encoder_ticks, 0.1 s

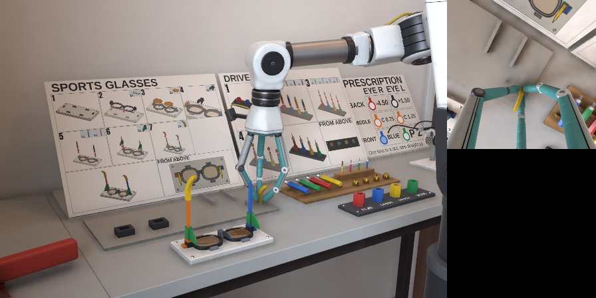R joints 67 27 -85 93 -115 84 -21, 482 -15 23, 6 0 -100, -5 -100 0, 9, tips 0 -9 200, 9 6 199, -10 6 199. Torso joints 412. Camera -278 584 369, 81 -54 -24, -55 -83 0
2807,2359,1084,3108,742,3004,1811,9,0,-9,200,9,6,199,-10,6,199,412

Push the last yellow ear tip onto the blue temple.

2807,2359,1084,3108,742,3004,1811,0,0,-8,200,9,5,199,-6,4,199,412
